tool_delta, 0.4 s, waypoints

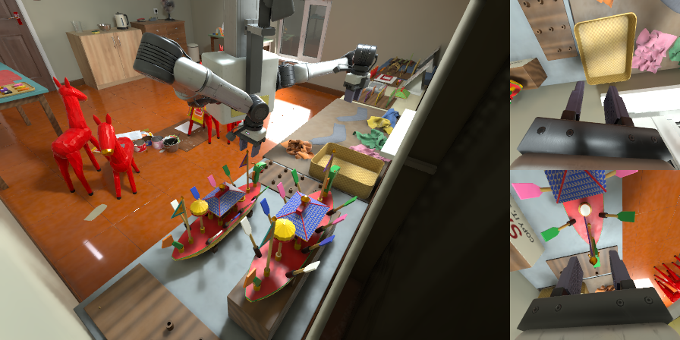R 0 513 780, -9 99 4, -80 -10 59, 45. L 436 382 1016, 0 100 0, 82 0 57, 34. Base. Camera 1552, 3 62 79, 100 -4 0

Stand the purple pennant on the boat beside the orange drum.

R505501456501499502500 B500500500
